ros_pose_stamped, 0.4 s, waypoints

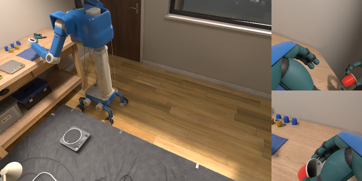R 575 -107 290, -1 59 -81, 100 3 1, 39, tips 15 17 124, 21 70 126, 4 73 126. L 537 145 319, -9 -97 -23, -100 10 -1, 70, tips 15 -5 125, 21 -89 125, 4 -90 126. Base. Camera -1186 1266 1169, 33 -65 -68, -89 -45 0
right_pose: {position: {x: 0.5753, y: -0.1073, z: 0.2904}, orientation: {x: -0.661, y: -0.684, z: -0.219, w: 0.218}}
right_gripper: {position: 0.0393}
right_thumb: {thumb_x: 0.0153, thumb_y: 0.0172, thumb_z: 0.1245}
right_index: {index_x: 0.0212, index_y: 0.0702, index_z: 0.1255}
right_middle: {middle_x: 0.0041, middle_y: 0.0727, middle_z: 0.1256}
left_pose: {position: {x: 0.5368, y: 0.1447, z: 0.3185}, orientation: {x: 0.527, y: -0.583, z: 0.418, w: 0.456}}
left_gripper: {position: 0.0698}
left_thumb: {thumb_x: 0.0153, thumb_y: -0.0045, thumb_z: 0.1247}
left_index: {index_x: 0.0214, index_y: -0.0891, index_z: 0.1254}
left_middle: {middle_x: 0.0042, middle_y: -0.0896, middle_z: 0.1256}
base: {forward: 0.0000, left: 0.0000, turn_left: 0.000}

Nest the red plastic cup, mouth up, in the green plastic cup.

right_pose: {position: {x: 0.5778, y: -0.1347, z: 0.2800}, orientation: {x: -0.682, y: -0.716, z: -0.105, w: 0.104}}
right_gripper: {position: 0.0245}
right_thumb: {thumb_x: 0.0153, thumb_y: 0.0220, thumb_z: 0.1236}
right_index: {index_x: 0.0211, index_y: 0.0684, index_z: 0.1249}
right_middle: {middle_x: 0.0042, middle_y: 0.0703, middle_z: 0.1251}
left_pose: {position: {x: 0.5283, y: 0.1675, z: 0.3213}, orientation: {x: 0.539, y: -0.627, z: 0.369, w: 0.425}}
left_gripper: {position: 0.0700}
left_thumb: {thumb_x: 0.0154, thumb_y: -0.0046, thumb_z: 0.1248}
left_index: {index_x: 0.0213, index_y: -0.0893, index_z: 0.1254}
left_middle: {middle_x: 0.0042, middle_y: -0.0897, middle_z: 0.1256}
base: {forward: 0.0001, left: 0.0002, turn_left: 0.000}
